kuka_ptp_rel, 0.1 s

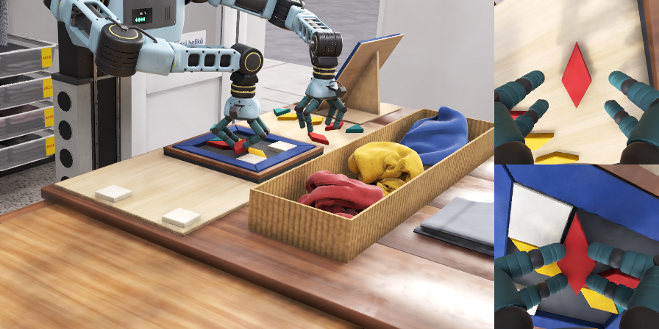R joints 70 22 -88 91 -109 85 47, 451 -35 41, 0 0 -100, -92 -39 0, 18, tips 19 -17 109, 19 17 109, -19 17 109, -19 -17 109. L joints 66 50 -77 91 -106 84 -73, 503 250 51, 0 0 -100, -41 -91 0, 65, tips 19 41 126, 19 -41 126, -19 -41 126, -19 41 126. Torso joints 675. Base. Camera 1428 -1368 594, -55 77 -34, 80 60 5

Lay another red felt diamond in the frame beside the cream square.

R: PTP_REL {A1 -0.22, A2 -0.06, A3 -0.16, A4 -0.31, A5 -0.19, A6 -0.30, A7 -0.16}
R: GRIP(3.1)
L: PTP_REL {A1 -0.85, A2 -0.33, A3 -0.43, A4 -0.72, A5 -0.60, A6 -1.15, A7 -0.21}
L: GRIP(49.5)
L: SET_thumb({thumb_x 0.0, thumb_y -9.8, thumb_z -12.0})
L: SET_index({index_x 0.0, index_y 13.5, index_z -14.9})
L: SET_middle({middle_x 0.0, middle_y 14.4, middle_z -15.0})
L: SET_ring({ring_x 0.0, ring_y -13.8, ring_z -15.0})
